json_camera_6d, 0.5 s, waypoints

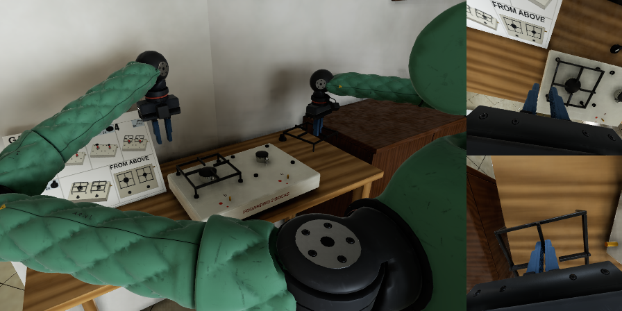R 344 -96 1229, 5 88 47, -77 33 -54, 6. L -208 -52 904, 5 88 47, 87 -27 42, 22. Camera 1408, -5 -88 -47
{"right": {"position": [0.344, -0.096, 1.229], "rotation": [0.635, 0.333, -0.697, -0.771, 0.332, -0.544], "gripper": 0.006}, "left": {"position": [-0.208, -0.052, 0.904], "rotation": [-0.494, -0.389, 0.777, 0.868, -0.273, 0.415], "gripper": 0.022}}

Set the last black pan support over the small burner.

{"right": {"position": [0.268, -0.130, 1.153], "rotation": [0.939, 0.118, -0.322, -0.339, 0.462, -0.819], "gripper": 0.000}, "left": {"position": [-0.211, -0.047, 0.904], "rotation": [-0.495, -0.389, 0.777, 0.868, -0.270, 0.417], "gripper": 0.022}}
